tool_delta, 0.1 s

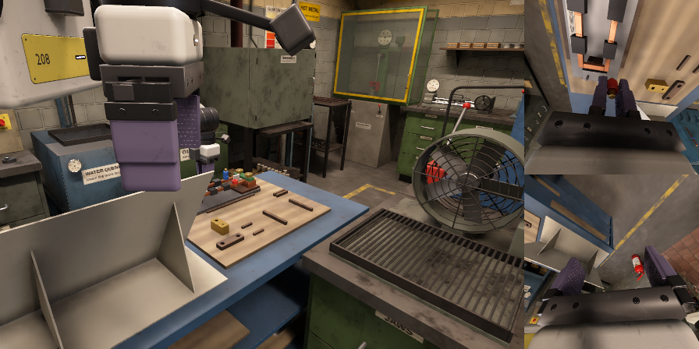R -77 81 255, 0 100 0, 5 0 -100, 94. L -172 375 946, 0 100 0, 70 0 -71, 17. Base. Camera 510, 1 37 93, 100 -3 0

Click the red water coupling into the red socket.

R500500500 L546495498500500500483 B500500500
